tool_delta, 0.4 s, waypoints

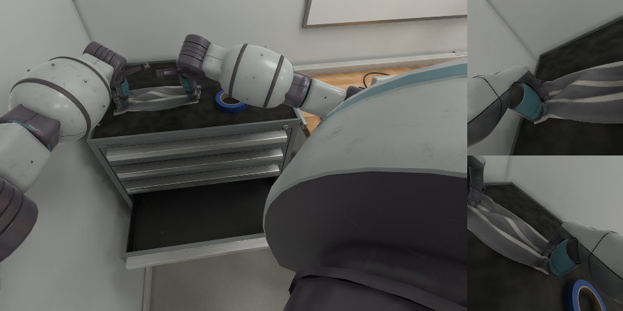R -152 540 737, -1 100 7, -24 -7 97, 0, tips 23 52 150, 29 71 153, 6 69 152. L -382 539 696, -5 100 5, 54 7 -84, 0, tips 24 -52 150, 32 -71 154, 6 -69 152. Camera 1518, 0 76 65, 100 0 0

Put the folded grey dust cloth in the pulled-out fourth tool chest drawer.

R500504487501500499500t503527488i500476491m501492497 L502497490499497500500t502471487i497523491m500508496
